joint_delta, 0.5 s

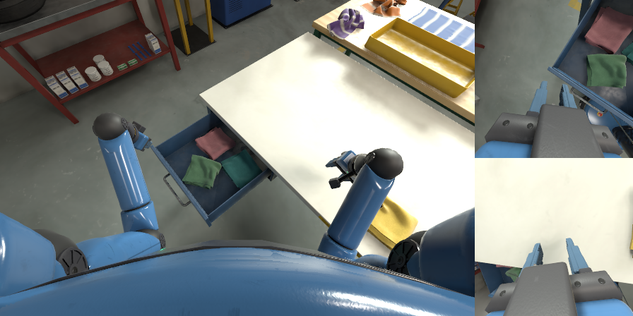R joints 28 -7 132 12 -107 25, 403 -336 881, 36 4 -93, -68 -67 -29, 48. L joints 17 7 118 3 -102 -46, 511 336 891, 39 6 -92, -45 -86 -25, 28. Torso joints 636. Base. Head 0 62. Camera 95 0 1544, 47 0 -88, 0 -100 0

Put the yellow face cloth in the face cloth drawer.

R687469520524515314497 B500500500
